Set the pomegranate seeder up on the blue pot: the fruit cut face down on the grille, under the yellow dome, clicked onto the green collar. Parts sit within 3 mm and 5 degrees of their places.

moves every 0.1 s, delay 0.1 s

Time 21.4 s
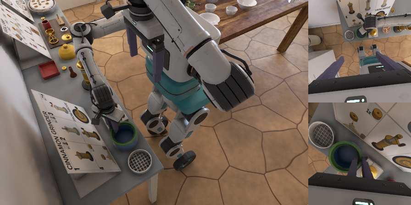C554 R451711365500600500411500545016e422628432 L491612366500600501446499584128e536579318

hold
hold
hold
hold
R501495500 L499505498500499500500
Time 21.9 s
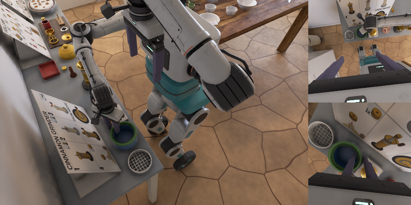C554 R451711365500600500411500545035e422628432 L491612367500600501446499584128e536579318

R501486500 L498515494500496500500e510502496
R498476504e498484505 L498526489500493500500e515505492
R493468511e494479512 L497536484500491500500e513513487
R488467520 L496543482500490500500e511519484
R483472528 L496546481500489500500e510522483
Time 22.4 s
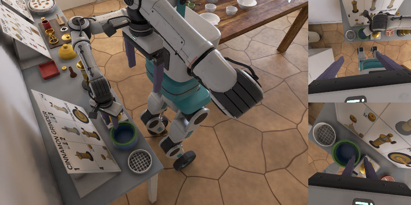C554 R450701367500600500411500545035e421622435 L490622362500600500438500578128e541583314

R480478535 L496546481500488500500e510522484
R478484539 L496546481500488500500e510522485
R477488540 L496547480500488500500e509522487
R477490541 L496547480500488500500e508522488
R479491539 L495546480500488501500e507522490
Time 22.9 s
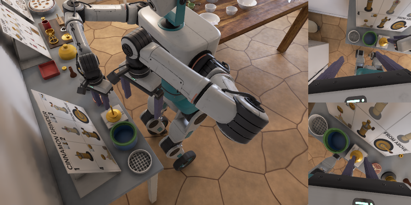C554 R439690386500600499411500545035e412615457 L488648351500600501422500563128e546595306

R481493534 L495546481499489501500
R485495526 L496547481499489500500
R489496518 L495546481500488500500
R494498511 L495546481500488501500
R498499504 L496546481500488501500
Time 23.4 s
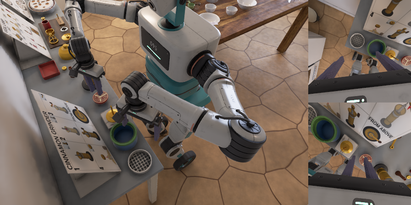C554 R430686403500600499411500545035e410615475 L485675341500600501410500543128e548607301

L497545482500489500500
L497541484499491500500
L497537487499492501500
L498533489500494501500
L499528492500496500500
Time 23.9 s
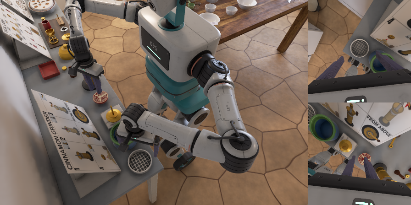C554 R429686404500600500411500545035e410615476 L483698332500600500403500525128e549618298

L499521496
L499513499499499501500e497502500
Le500499500
L501501500500500500500
L500500500
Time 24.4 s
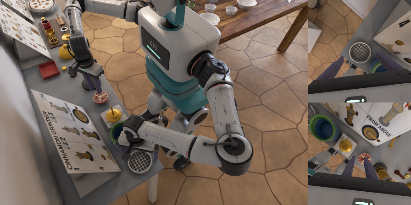C554 R429686404500600500411500545035e410614476 L483708329499600500402499521128e548621298

hold
L500504501
L500512502
L500520502
L500524502
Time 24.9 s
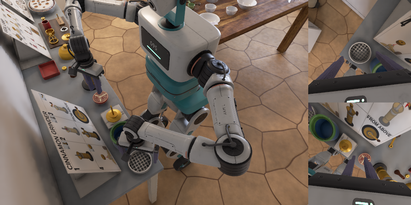C554 R429686404500600500411500545035e410614476 L483711330500600500402500521128e547622298

L501523501
L500518500
L500511500
L501506501
hold
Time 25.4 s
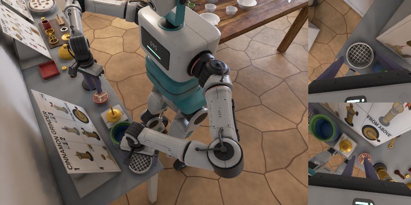C554 R429686404500600500411500545035e410614476 L483721330500600500402500521128e545627298

L500501500
L500500500500500500462
L500500500
hold
hold
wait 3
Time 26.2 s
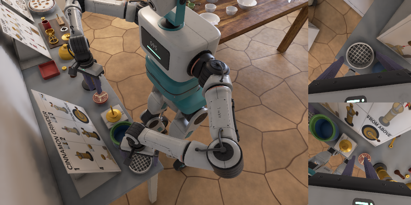C554 R429686404500600500411500545035e410614476 L483722330500600500402500521127e545627298

hold
L500498500
L500489500
L500478500e506489500
L498465502e504482501
